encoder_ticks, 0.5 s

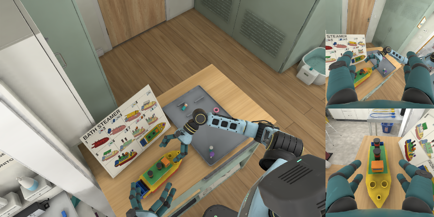R joints 2 37 -6 107 83 -66 33, 475 -163 145, 33 77 -55, 92 -39 0, 80, tips 19 -47 131, 19 49 131, -19 49 131, -19 -49 131. L joints 22 50 -8 131 -73 54 -97, 415 73 423, 25 -95 -18, -87 -30 38, 112, tips 19 66 131, 19 -66 131, -19 -66 131, -19 66 131. Torso joints 781. Base. Camera 254 215 1241, 28 -45 -85, -89 -45 -6
2067,2465,1975,3263,2997,1295,2418,80,19,-47,131,19,49,131,-19,49,131,-19,-49,131,2293,2617,1952,3541,1216,2665,942,112,19,66,131,19,-66,131,-19,-66,131,-19,66,131,781,0,0,2048

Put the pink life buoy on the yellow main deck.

1909,2566,2173,3235,3091,1246,2331,40,19,-27,115,19,25,116,-19,25,116,-19,-25,115,2294,2617,1951,3540,1216,2665,943,112,19,66,131,19,-66,131,-19,-66,131,-19,66,131,781,0,0,2048
